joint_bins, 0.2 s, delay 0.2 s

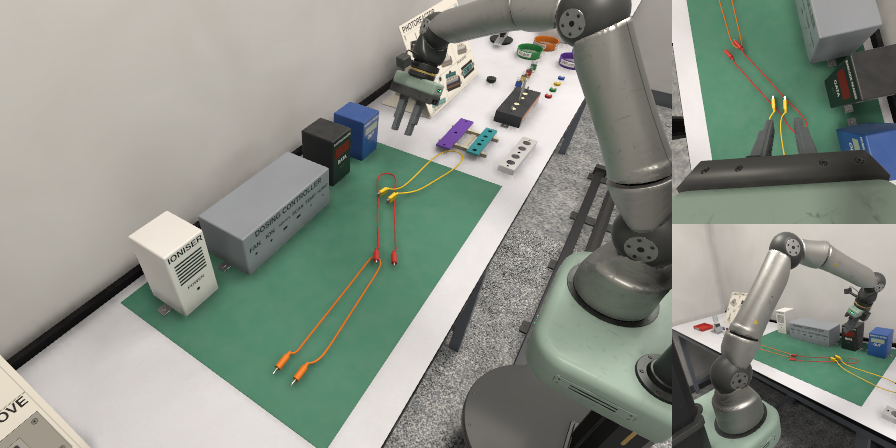R joints 10 30 -15 87 33 74 -119, 577 -100 979, 6 42 -90, 99 -13 0, 28. Torso joints 447. Base. Camera 177 762 1525, 42 -61 -68, -82 -57 0

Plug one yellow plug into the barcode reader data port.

128 128 129 129 128 127 128 65 113 128 128 128
